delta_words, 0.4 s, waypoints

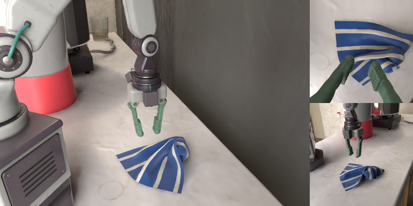R -23 394 612, 0 100 -1, 96 0 27, 27. Camera 502, -1 47 89, 100 1 0

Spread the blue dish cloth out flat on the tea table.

R left 52 down 50 away 17 ccw 14 close 7
